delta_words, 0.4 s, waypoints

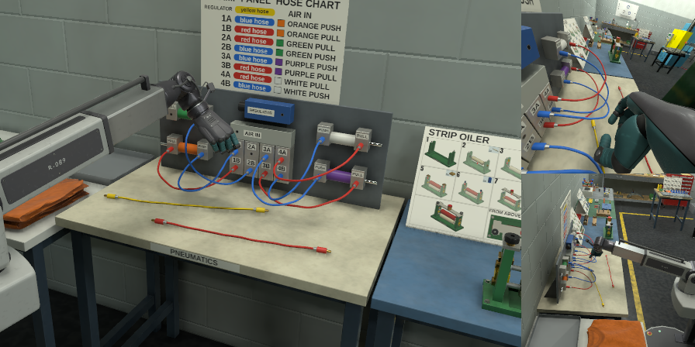R -73 537 1474, 24 91 33, 71 7 -70, 6, tips 18 30 103, 18 65 105, 6 36 87, -8 31 78, -18 32 69. Base. Camera 719, 2 38 93, 100 -4 0

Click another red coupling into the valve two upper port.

R right 98 down 47 near 100 cw 14 close 1t500500500i500500500m500499500r500500499l500500501 B500500500
